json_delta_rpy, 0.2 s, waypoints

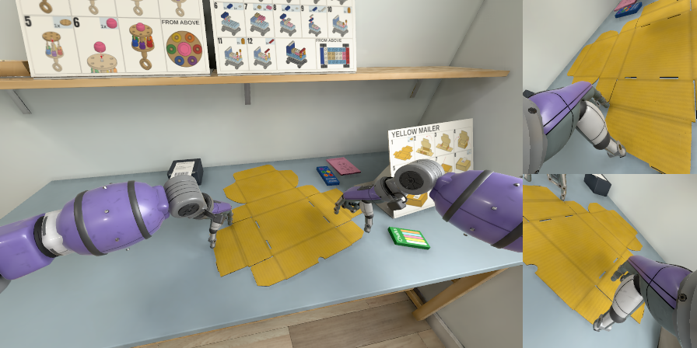R 525 -323 49, -10 -6 -99, 85 52 -11, 57, tips 15 -2 125, 15 96 125, 6 43 74, -10 40 66. L 538 79 21, -14 6 -99, -89 43 15, 56, tips 14 2 124, 15 -95 126, 6 -44 74, -10 -40 66. Base. Head -6 35. Camera 193 -9 479, 81 -8 -58, -10 -100 0

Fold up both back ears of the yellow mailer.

{"right": {"position": {"x": -3.9, "y": -39.8, "z": 0.0}, "rotation": {"roll": -0.2, "pitch": 0.2, "yaw": -0.2}, "thumb": {"thumb_x": -0.5, "thumb_y": -0.3, "thumb_z": -0.2}, "index": {"index_x": 0.0, "index_y": -0.7, "index_z": 0.6}, "middle": {"middle_x": 0.0, "middle_y": 0.3, "middle_z": 0.0}, "ring": {"ring_x": 0.0, "ring_y": 0.4, "ring_z": 0.4}}, "left": {"position": {"x": -0.9, "y": 1.2, "z": -2.7}, "rotation": {"roll": 0.2, "pitch": 0.0, "yaw": 0.1}, "thumb": {"thumb_x": 0.2, "thumb_y": 0.1, "thumb_z": 0.0}, "index": {"index_x": -0.1, "index_y": -0.6, "index_z": -0.1}, "middle": {"middle_x": 0.0, "middle_y": 0.0, "middle_z": 0.1}, "ring": {"ring_x": 0.0, "ring_y": 0.0, "ring_z": 0.1}}, "base": {"forward": -0.1, "left": -0.4, "turn_left": 0.0}, "head": {"pan": -0.4, "tilt": 0.4}}
